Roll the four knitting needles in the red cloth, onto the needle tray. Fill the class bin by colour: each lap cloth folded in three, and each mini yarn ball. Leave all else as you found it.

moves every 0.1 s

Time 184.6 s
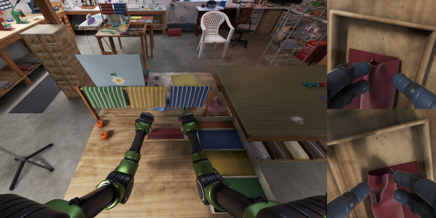C548 R535704384501600507488507401026t500478645i512521646m488521646e547654277 L471704384499600507492493599026t500522645i512479647m488479646e452653278 E500548

hold
hold
hold
hold
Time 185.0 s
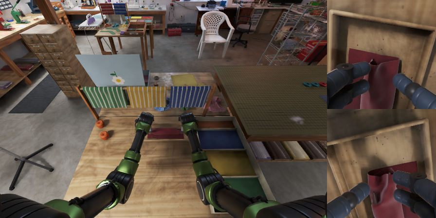C548 R535704384501600507488507401026t500478645i512521646m488521646e547654277 L471704384499600507492493599026t500522645i512479647m488479646e452653278 E500548

hold
hold
hold
hold
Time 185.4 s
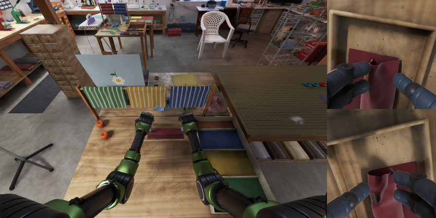C548 R535704384501600507488507401026t500478645i512521646m488521646e547654277 L471704384499600507492493599026t500522645i512479647m488479646e452653278 E500548

hold
hold
hold
hold
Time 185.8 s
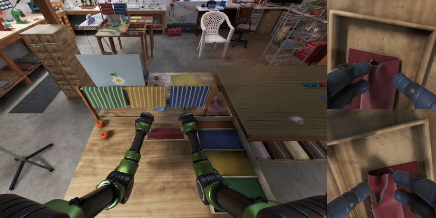C548 R535704384501600507488507401026t500478645i512521646m488521646e547654277 L471704384499600507492493599026t500522645i512479647m488479646e452653278 E500548

hold
hold
hold
hold
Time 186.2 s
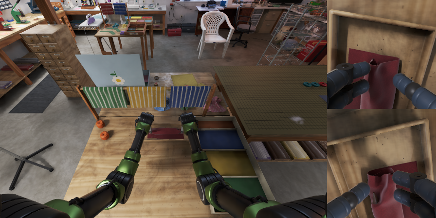C548 R535704384501600507488507401026t500478645i512521646m488521646e547654277 L471704384499600507492493599026t500522645i512479647m488479646e452653278 E500548

hold
hold
hold
hold
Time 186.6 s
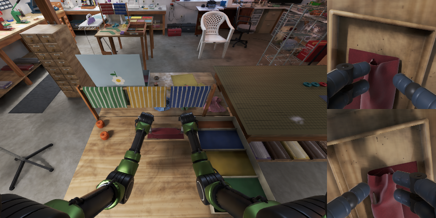C548 R535704384501600507488507401026t500478645i512521646m488521646e547654277 L471704384499600507492493599026t500522645i512479647m488479646e452653278 E500548

hold
hold
R499499499498500501500t500497500i500503500m500503500
R499500498496500501500t500488500i500512500m500512500
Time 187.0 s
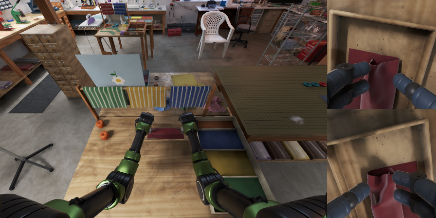C548 R535704384501600506488506401027t500477645i512521646m488522646e547654278 L471704384499600507492493599026t500522645i512479647m488479646e452653278 E500548

R498500498492501501500
R497501497489501501500
R497501497488501502500
R497501497487501502500
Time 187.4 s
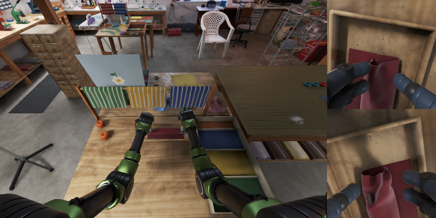C548 R534705384500600496487496401049t500466645i512533646m488533647e547652283 L471704384499600507492493599026t500522645i512479647m488479646e452653278 E500548

R497501497487501502500
R496501497487500502500
R496503498488500501500
R496504498489500501500
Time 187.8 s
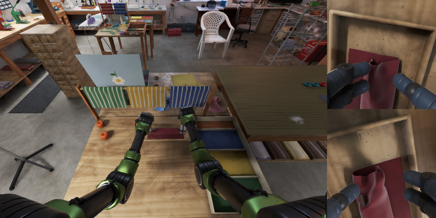C548 R533706382498598481487480403050t500466645i512533646m488533646e546648290 L471704384499600507492493599026t500522645i512479647m488479646e452653278 E500548

R496506498
R497508497
R497510497
R497511498
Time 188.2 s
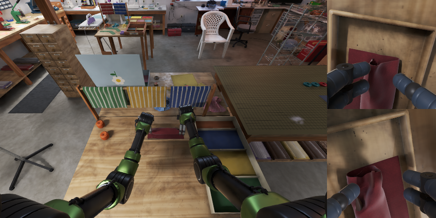C548 R532709382497597475487474404050t500466645i512533646m488533646e545646293 L471704384499600507492493599026t500522645i512479647m488479646e452653278 E500548

R497510499
R497507500500500500500
R498504500
hold
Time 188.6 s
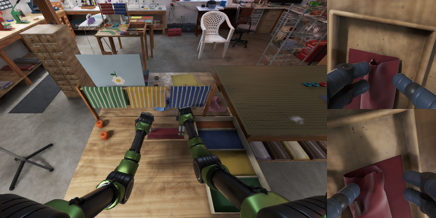C548 R531712382497597474487474404050t500466645i512533646m488533646e545645294 L471704384499600507492493599026t500522645i512479647m488479646e452653278 E500548

hold
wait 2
R499499499
R497499499
R496499499
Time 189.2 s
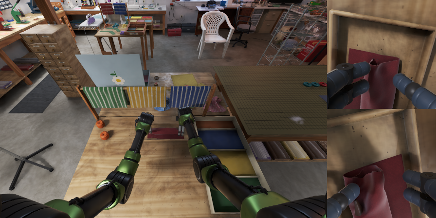C548 R531712382497597474487474404050t500466645i512533646m488533646e545645294 L471704384499600507492493599026t500522645i512479647m488479646e452653278 E500548

R495499499
R495498499
R495498499
R495498498
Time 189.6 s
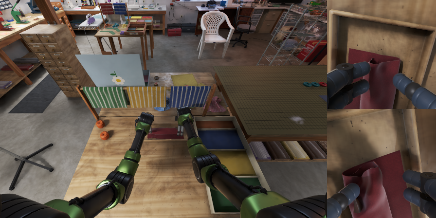C548 R529712382497597474487474404050t500466645i512533646m488533646e544645294 L471704384499600507492493599026t500522645i512479647m488479646e452653278 E500548

R495499498
R494499498
R494499499
R495499499
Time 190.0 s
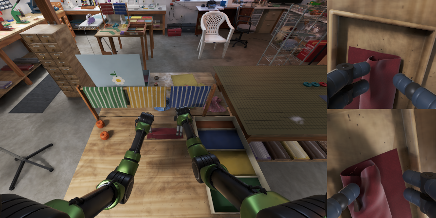C548 R527712382497597474487474404050t500466645i512533646m488533646e543645294 L471704384499600507492493599026t500522645i512479647m488479646e452653278 E500548

R496499499
R497499499
hold
hold
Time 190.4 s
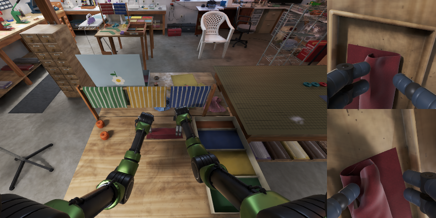C548 R526712382497597474487474404050t500466645i512533646m488533646e543645294 L471704384499600507492493599026t500522645i512479647m488479646e452653278 E500548

hold
hold
hold
hold
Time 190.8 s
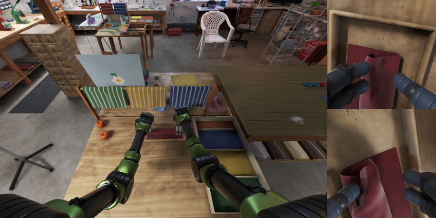C548 R526712382497597474487474404050t500466645i512533646m488533646e543645294 L471704384499600507492493599026t500522645i512479647m488479646e452653278 E500548

hold
hold
hold
hold
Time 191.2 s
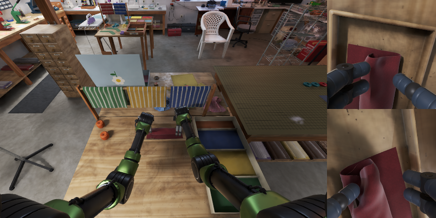C548 R526712382497597474487474404050t500466645i512533646m488533646e543645294 L471704384499600507492493599026t500522645i512479647m488479646e452653278 E500548

hold
hold
hold
hold
hold
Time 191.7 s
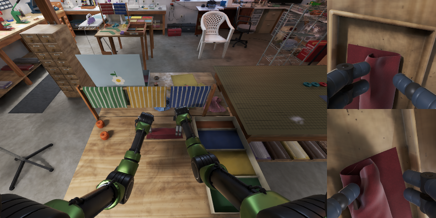C548 R526712382497597474487474404050t500466645i512533646m488533646e543645294 L471704384499600507492493599026t500522645i512479647m488479646e452653278 E500548

hold
Lt500499500i500501500
L503499498t500495500i500505500m500505500
L506500498499501499500
L512501497498501499500t500495500i500505500m500505500
L516501497498501500500t500495500i500505500m500505500
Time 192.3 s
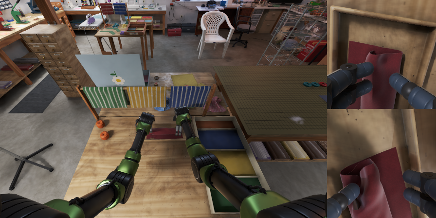C548 R526712382497597474487474404050t500466645i512533646m488533646e543645294 L473705384500600506493494600017t500517645i512483647m488483646e453653279 E500548

L519501497498501500500t500495500i500505500m500505500
L519501497497502500500t500495500i500505500m500505500
L520502497497502499500t500495500i500505500m500505500
L520503496497502499500t500495500i500505500m500505500
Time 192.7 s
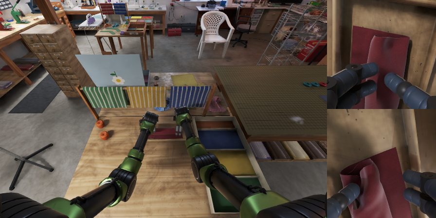C548 R526712382497597474487474404050t500466645i512533646m488533646e543645294 L479705383500600503495497600006t500511646i512489647m488488647e455652281 E500548

L520505496497501500500t500495500i500505500m500505500
L518506496498501500500t500495500i500505500m500505500
L513507497t500499500i500501500m500501500
L509507498t500493497i500506498m500506498
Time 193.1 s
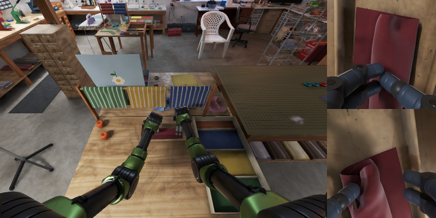C548 R526712382497597474487474404050t500466645i512533646m488533646e543645294 L486708382500600500496500600000t500506646i512494647m488493647e458651282 E500548

L505505498t500485492i500512494m500512494
Lt500478487i500518491m500518491
Lt500479487i500517491m500517491
hold
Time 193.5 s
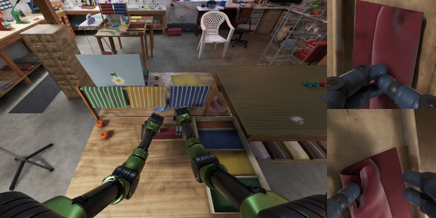C548 R526712382497597474487474404050t500466645i512533646m488533646e543645294 L487709382500600500496500600000t500501643i512497645m488497645e458651282 E500548

hold
L499500499
L499501499
L499502499
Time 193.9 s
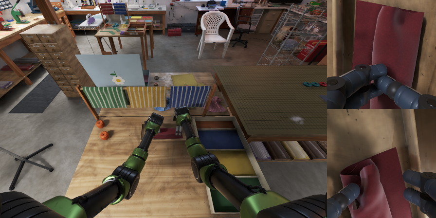C548 R526712382497597474487474404050t500466645i512533646m488533646e543645294 L487709382500600500496500600000t500500642i512497645m488497645e458651282 E500548

L500503500
L500503500
L500503500
L500504499
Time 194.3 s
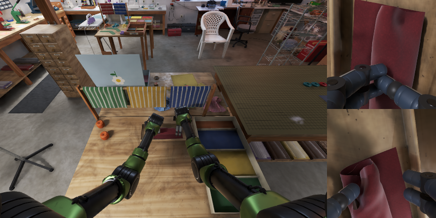C548 R526712382497597474487474404050t500466645i512533646m488533646e543645294 L487711382500600500496500600000t500500642i512497645m488497645e458651282 E500548

L500504499
L500503499
L500502499
hold
